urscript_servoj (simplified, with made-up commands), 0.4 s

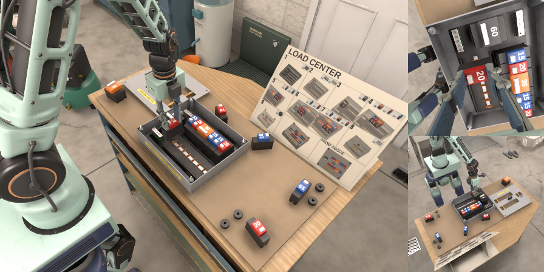R joints 6 25 26 123 -19 35 -57, 408 113 137, 0 0 -100, 100 0 0, 37. Torso joints 426. Base. Camera 80 -432 774, 43 50 -75, 75 -66 -1
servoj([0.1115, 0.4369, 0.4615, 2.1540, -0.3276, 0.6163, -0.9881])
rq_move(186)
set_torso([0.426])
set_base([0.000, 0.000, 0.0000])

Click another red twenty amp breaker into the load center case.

servoj([0.0425, 0.5166, 0.3886, 2.1772, -0.4138, 0.5019, -0.9059])
rq_move(208)
